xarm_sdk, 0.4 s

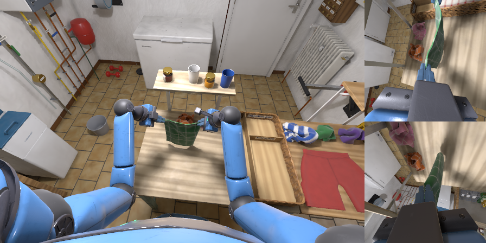R 559 -40 279, 40 40 -83, -91 7 -41, 5. L 560 158 278, 37 -50 -78, -90 0 -43, 2. Base. Head 6 54. Camera 103 8 918, 58 6 -81, 10 -99 0
right.set_servo_cartesian([558.9, -39.9, 278.5, -153.7, 23.0, -83.2])
right.set_gripper_position(46)
left.set_servo_cartesian([559.8, 157.8, 277.6, -150.8, -27.0, -104.3])
left.set_gripper_position(16)
base.move(0.0, 0.0, 0.0)
head.move(5.7, 54.2)

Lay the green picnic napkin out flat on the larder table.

right.set_servo_cartesian([589.3, -48.8, 255.3, -155.0, 24.2, -91.2])
right.set_gripper_position(28)
left.set_servo_cartesian([589.5, 151.7, 253.4, -150.6, -19.2, -100.7])
left.set_gripper_position(0)
base.move(-0.1, 0.0, 0.0)
